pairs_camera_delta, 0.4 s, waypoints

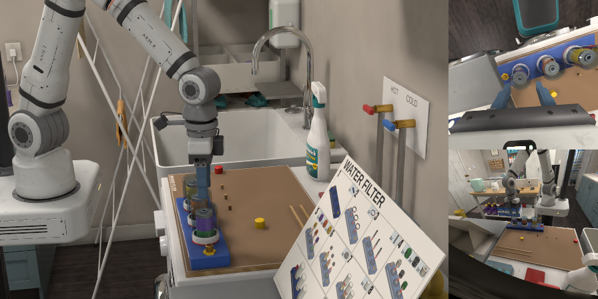R -43 81 1430, 3 94 33, 7 -33 94, 53. Base. Camera 708, -3 -94 -33

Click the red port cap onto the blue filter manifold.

position x=+6 y=-34 z=+89 rotation rx=-0.9 ry=-25.5 rz=-8.8 grip=-20 | base forward=+0 left=+0 turn_left=+0.0
